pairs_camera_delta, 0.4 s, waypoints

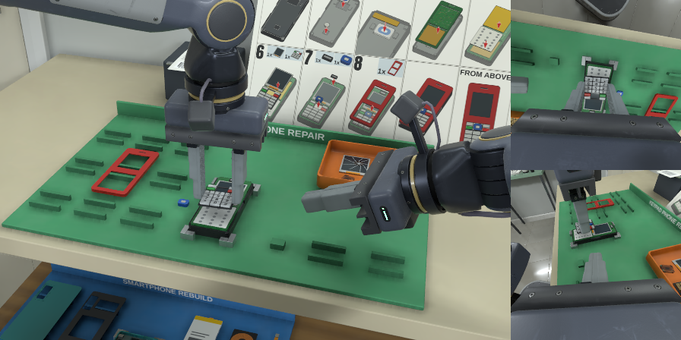R 71 37 722, -81 17 56, 43 -46 77, 0. L -45 24 745, -2 85 53, -98 -12 16, 37. Camera 468, 2 -85 -52

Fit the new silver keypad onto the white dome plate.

R: grip=+1 | L: position x=-4 y=+13 z=-2 rotation rx=-0.1 ry=+2.7 rz=+1.6 grip=-5
